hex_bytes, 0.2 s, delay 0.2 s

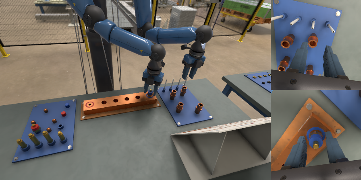R 107 478 548, 0 100 0, 91 0 -41, 40. L 310 410 612, 0 100 0, 97 0 26, 34. Base. Camera 539, 3 65 76, 100 -5 0

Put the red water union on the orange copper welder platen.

7A280278E7FD8005B9933800800800800800800A26800800800
